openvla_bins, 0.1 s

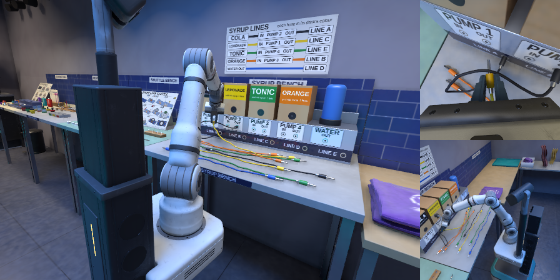R 23 -115 1244, -4 70 71, 99 11 -5, 14. Base. Camera 348, 4 -96 -27

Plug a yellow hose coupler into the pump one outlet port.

125 127 133 127 141 130 1 128 128 128
